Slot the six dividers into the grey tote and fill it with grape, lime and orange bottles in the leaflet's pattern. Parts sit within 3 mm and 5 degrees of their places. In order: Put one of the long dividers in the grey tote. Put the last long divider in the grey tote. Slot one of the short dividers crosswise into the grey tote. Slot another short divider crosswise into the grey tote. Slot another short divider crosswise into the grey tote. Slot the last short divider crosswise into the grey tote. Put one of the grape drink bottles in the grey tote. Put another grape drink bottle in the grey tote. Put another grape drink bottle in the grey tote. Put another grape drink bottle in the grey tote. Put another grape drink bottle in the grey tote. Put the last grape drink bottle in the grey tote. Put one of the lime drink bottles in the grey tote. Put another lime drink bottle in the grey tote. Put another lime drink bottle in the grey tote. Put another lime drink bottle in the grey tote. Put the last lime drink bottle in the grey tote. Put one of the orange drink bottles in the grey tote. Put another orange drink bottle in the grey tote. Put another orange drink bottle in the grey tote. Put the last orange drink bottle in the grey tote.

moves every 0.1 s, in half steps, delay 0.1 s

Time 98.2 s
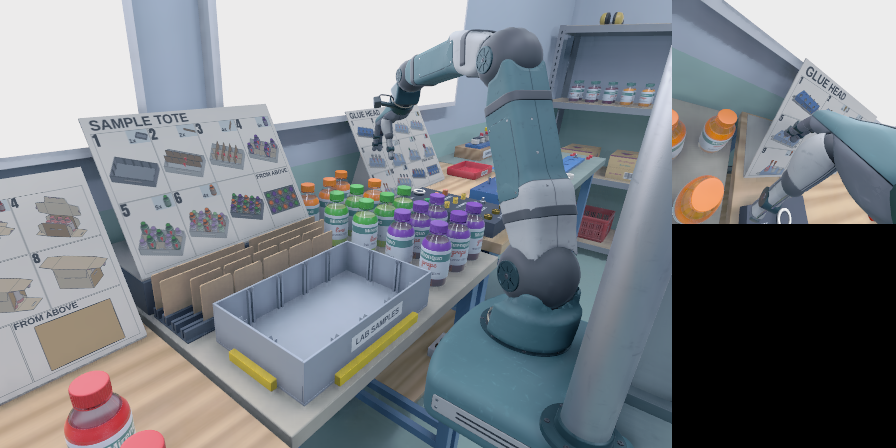C522 R535561540500600500474500597096t515488623i521606624m504606625e570500428

hold
E511504
E536513
E567524
E590532
E593533
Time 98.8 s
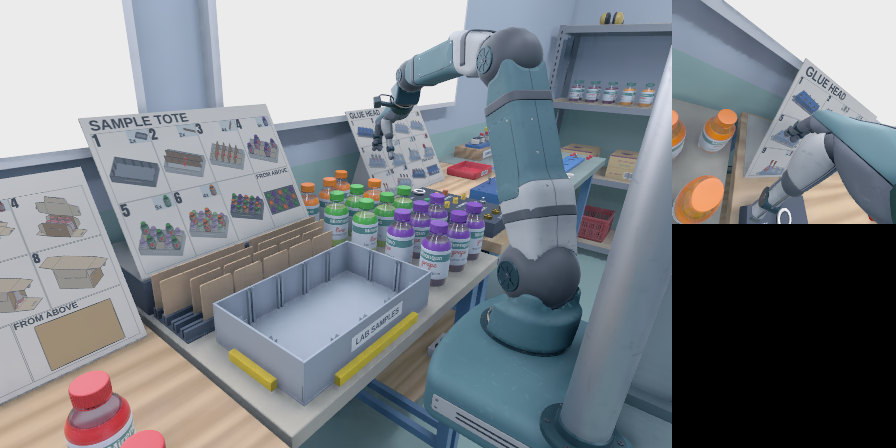C522 R535561540500600500474500597096t515488623i521606624m504606625e570500428

E574526
hold
hold
hold
hold
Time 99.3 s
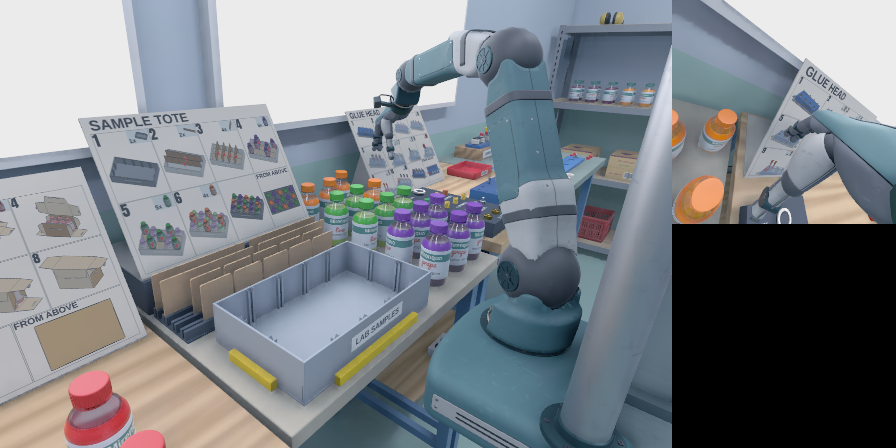C522 R535561540500600500474500597096t515488623i521606624m504606625e570500428

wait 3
E505500
E523501
E550503
E582506
E611508
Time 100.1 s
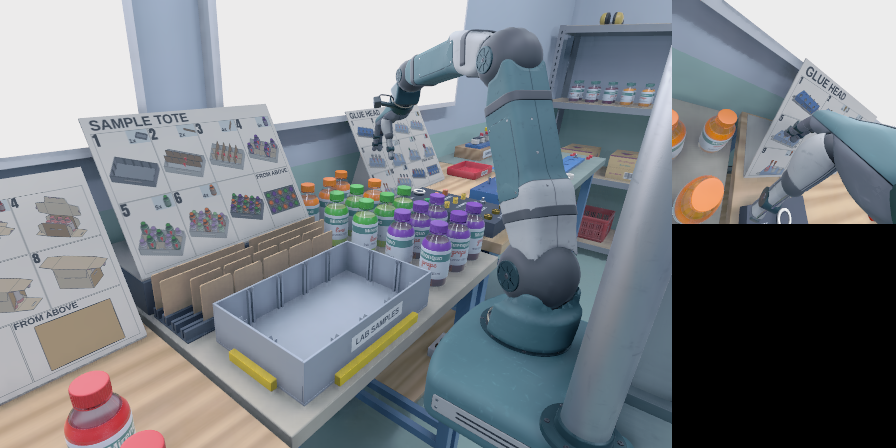C522 R535561540500600500474500597096t515488623i521606624m504606625e570500428

E635509
E650510
E656511
E653511
E641510
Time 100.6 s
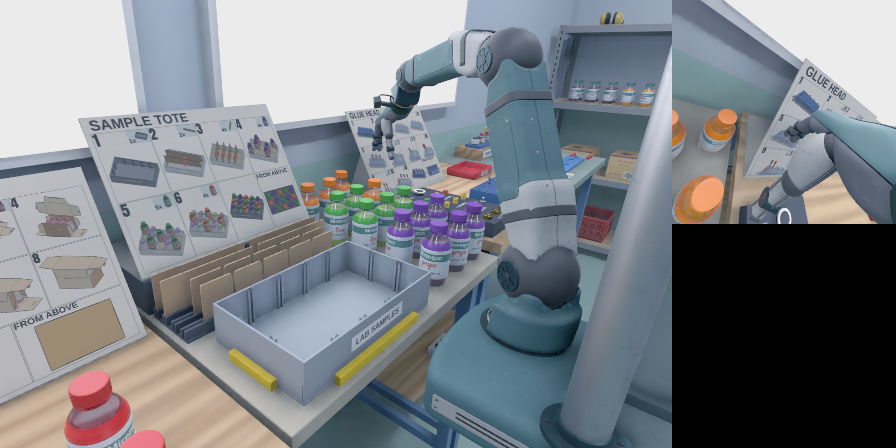C522 R535561540500600500474500597096t515488623i521606624m504606625e570500428

E621508
E592506
E558504
hold
hold
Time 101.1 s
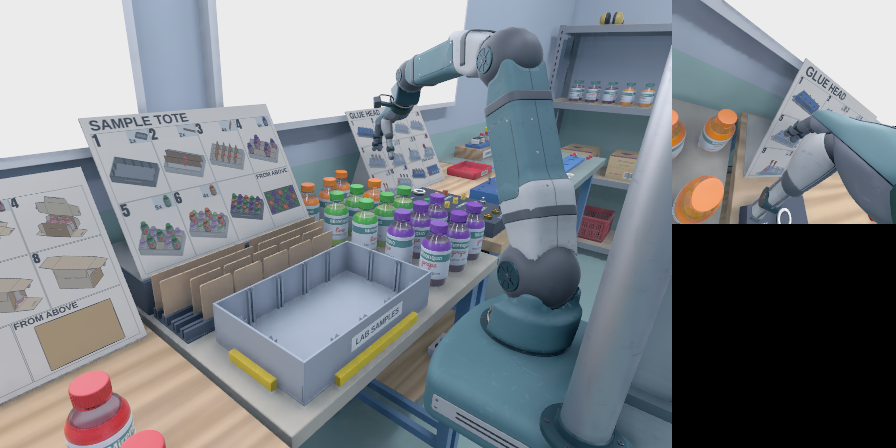C522 R535561540500600500474500597096t515488623i521606624m504606625e570500428

hold
hold
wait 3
E495500
E482499
E464497
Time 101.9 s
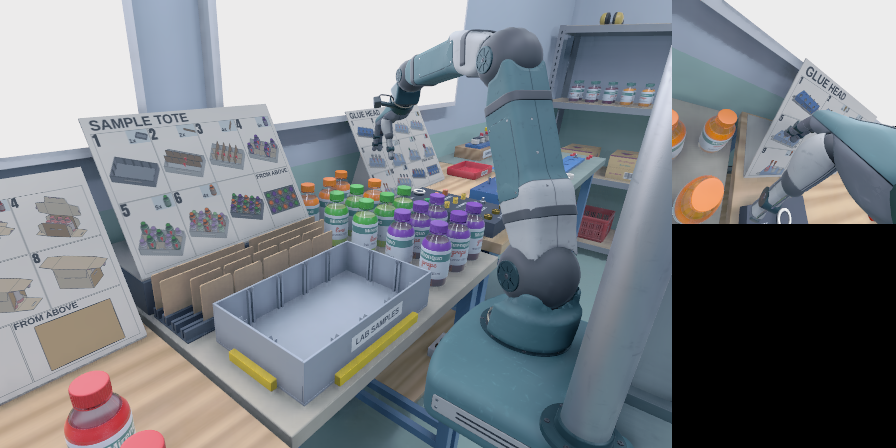C522 R535561540500600500474500597096t515488623i521606624m504606625e570500428

E443495
E422494
E401493
E382491
E365490
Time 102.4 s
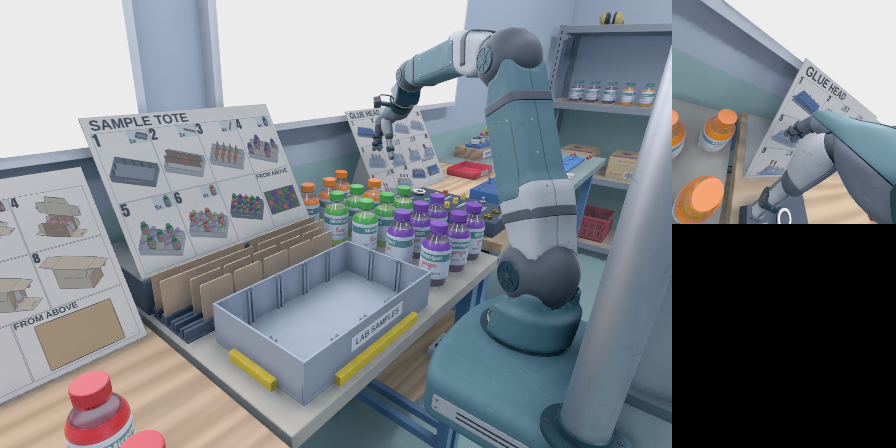C522 R535561540500600500474500597096t515488623i521606624m504606625e570500428

E350489
E337488
E327487
E319486
E314486
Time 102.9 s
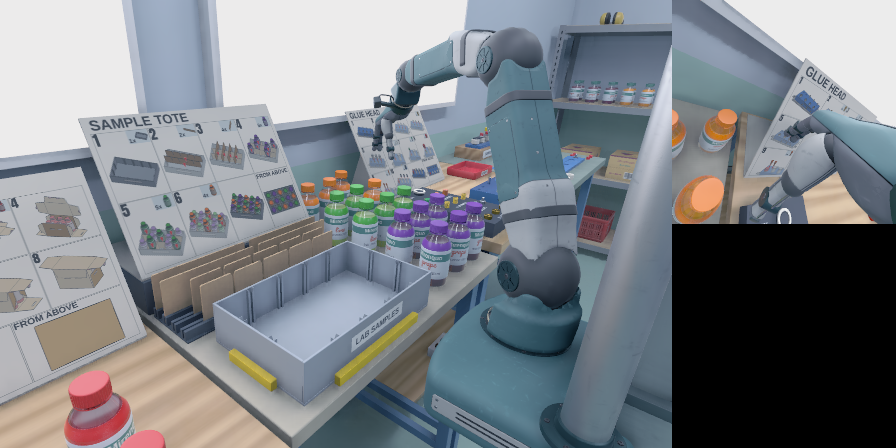C522 R535561540500600500474500597096t515488623i521606624m504606625e570500428

E312486
E313486
E317487
E323487
E333488
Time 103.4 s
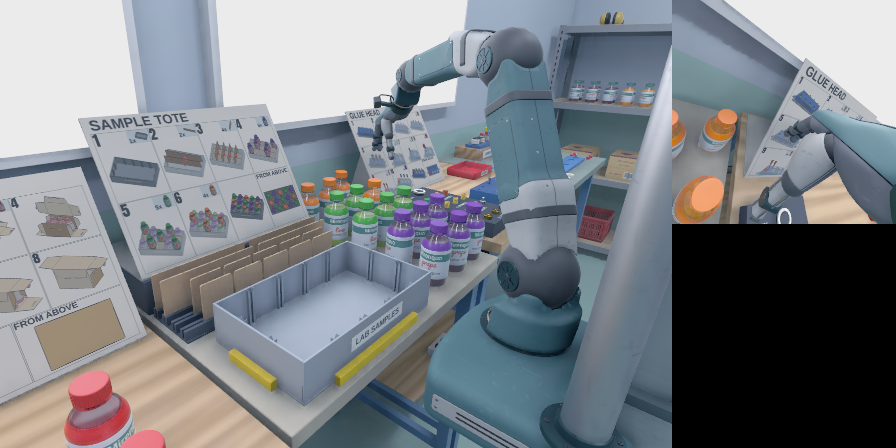C522 R535561540500600500474500597096t515488623i521606624m504606625e570500428

E345488
E359489
E375491
E394492
E414494
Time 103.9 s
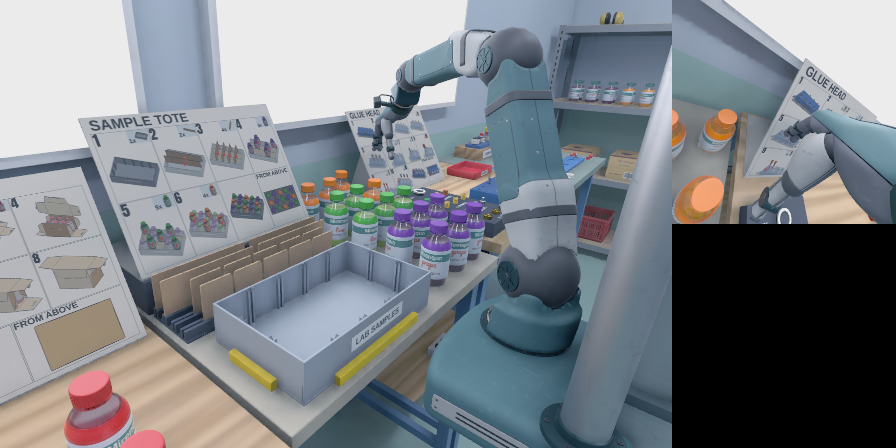C522 R535561540500600500474500597096t515488623i521606624m504606625e570500428

E435495
E458497
hold
hold
hold
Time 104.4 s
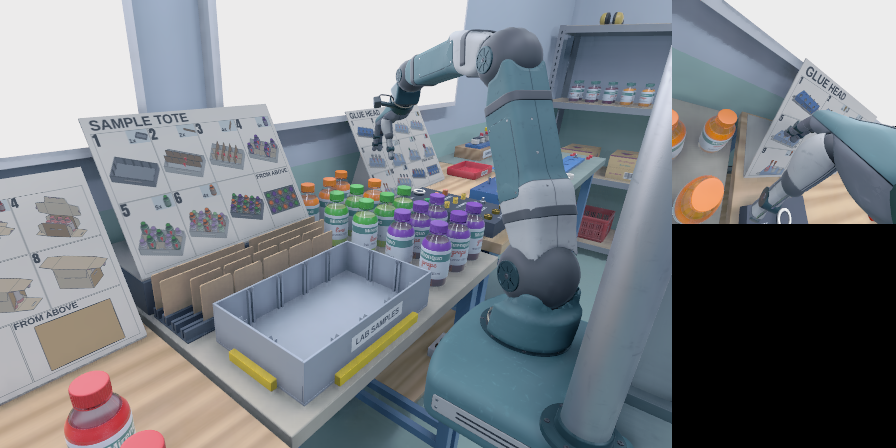C522 R535561540500600500474500597096t515488623i521606624m504606625e570500428

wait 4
R500498500
R500488500e500488500
R500474500e500472500
R500460500e500460500
R500452500e500458500
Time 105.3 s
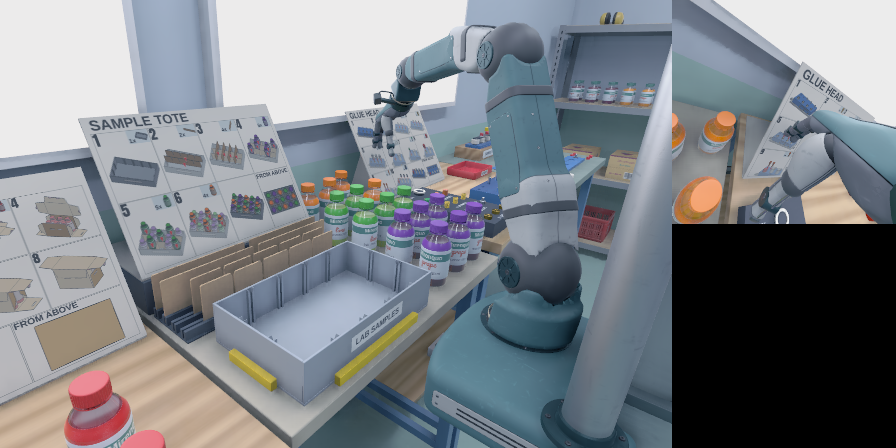C522 R535558540500600500474500597096t515488623i521606624m504606625e570498428

R500448500e500458500
R500452500e500458500
R500456500e500458500
R500460500e500460500
R500460500e500460500
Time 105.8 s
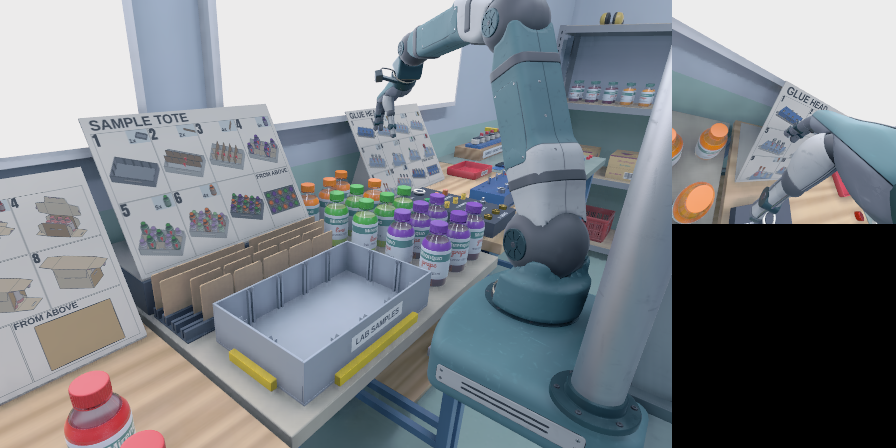C522 R535545540500600500474500597096t515488623i521606624m504606625e570486428

R500462500e500460500
R500462500e500460500
R500460500e500460500
R500460500e500460500
R500464500e500460500
